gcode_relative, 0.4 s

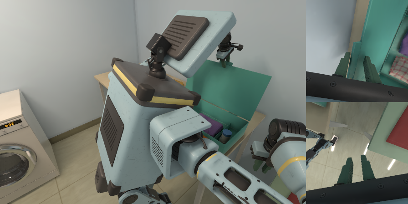R 341 -376 1001, 2 4 -100, 70 -71 -1, 20. L 684 146 1205, 47 9 -88, -86 -16 -48, 32. Base. Camera -179 -504 1547, 37 75 -55, 89 -45 -2

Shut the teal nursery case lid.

T2 G91 G1 X-21.7 Y-4.0 Z3.3 A0.0 B0.0 C0.0 S31.9
